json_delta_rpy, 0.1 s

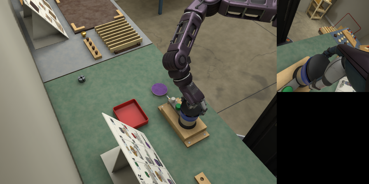R 447 -191 149, 0 0 -100, -32 95 0, 71, tips 14 -1 105, 21 81 106, 6 83 105, -9 36 47, -19 35 43. Base. Camera 873 152 861, -31 -54 -78, -87 50 0

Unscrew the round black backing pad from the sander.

{"arm": {"position": {"x": 0.1, "y": -0.3, "z": 0.4}, "rotation": {"roll": -0.1, "pitch": 0.1, "yaw": 4.6}, "grip": 0.69, "thumb": {"thumb_x": 1.3, "thumb_y": -7.3, "thumb_z": -0.2}, "index": {"index_x": 0.6, "index_y": 3.8, "index_z": -0.6}, "middle": {"middle_x": 0.0, "middle_y": 3.6, "middle_z": -0.1}}}
